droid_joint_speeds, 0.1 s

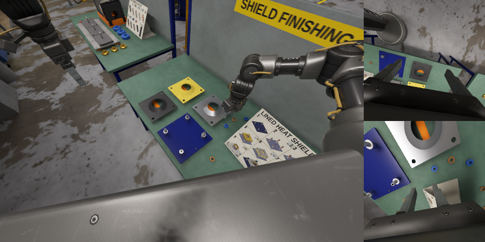R joints 88 46 -110 103 -69 -5 -48, 480 -339 180, -3 1 -100, 24 -97 -1, 40. L joints 129 26 -133 86 -70 36 84, 578 301 463, 0 0 -100, 86 50 0, 110. Torso joints 940. Base. Head -10 58. Camera 118 -12 771, 52 -9 -85, -17 -98 0

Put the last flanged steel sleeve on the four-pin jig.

[0.16, 0.26, 0.05, -0.40, -0.23, 0.35, 0.03, 0.64, 0.00, -0.01, 0.00, -0.01, 0.00, 0.00, 0.00, 0.00, -0.001, 0.000, 0.000, 0.00, 0.00, 0.00]
